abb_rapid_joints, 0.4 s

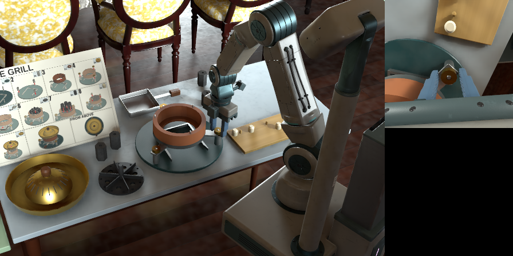R joints -12 20 -21 131 14 31 -110, 426 -42 72, 0 0 -100, -100 -1 0, 36. Torso joints 482. Base. Camera -508 1067 1259, 53 -56 -63, -71 -71 3
MoveAbsJ [-11.9,20.2,-20.7,131.0,13.9,30.7,-110.2], vmax, fine, tool0;
g_MoveTo 36.3;
Set_torso [482.2];
Set_base [0.0,0.0,0.0];

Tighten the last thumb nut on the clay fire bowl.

MoveAbsJ [-11.8,20.1,-20.7,131.1,13.8,30.5,-110.5], vmax, fine, tool0;
g_MoveTo 0.3;
